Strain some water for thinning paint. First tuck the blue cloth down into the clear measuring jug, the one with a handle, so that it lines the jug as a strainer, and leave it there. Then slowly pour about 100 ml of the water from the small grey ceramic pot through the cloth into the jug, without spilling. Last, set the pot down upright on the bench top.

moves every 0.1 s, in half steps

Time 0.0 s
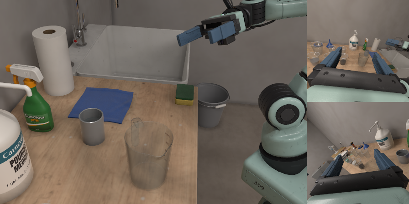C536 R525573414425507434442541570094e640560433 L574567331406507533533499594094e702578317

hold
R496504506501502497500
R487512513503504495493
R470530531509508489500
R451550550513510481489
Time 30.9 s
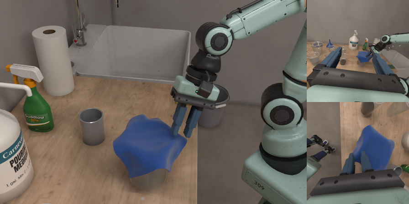C536 R518621386474593472405471492022e602544421 L574567331406507533533499594094e702578317

R482456502513500489500
R463464502520500485514
R442484503527500478500
R427506503530502475511e368504491
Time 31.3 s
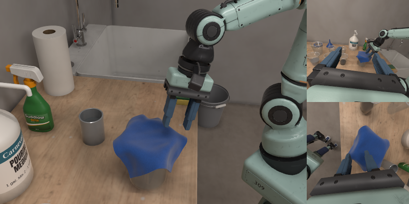C536 R514615386481596481403479490040e595544419 L574567331406507533533499594094e702578317

R421522503530502475500e345514516
R429530503525502479504e350524542
R446536501516500486500e373528555
R465538501510500492500e411526544
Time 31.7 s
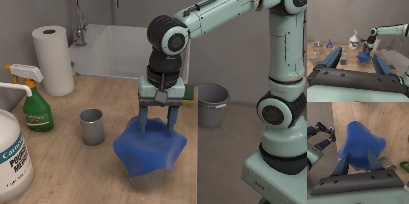C536 R503619386494600496401493488055e572547423 L574567331406507533533499595094e702578318

R481544500e452516514
R491548499502500499500
R497552497
R499552498500500500496
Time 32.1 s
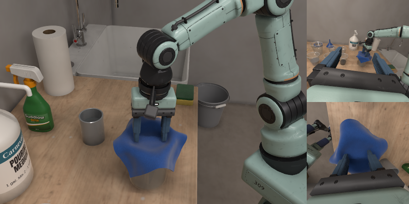C536 R500626386495600498401495488055e565549424 L574567331406507533533499594094e702578317

R499552498
R500552500500500500497
R500552500
R500550500500500500497
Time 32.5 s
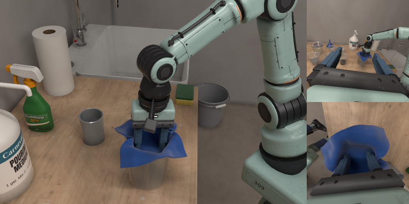C536 R500635386495600498401495488049e565549419 L574567331406507533533499594094e702578317

R500546500
R500538500
R500526500
hold
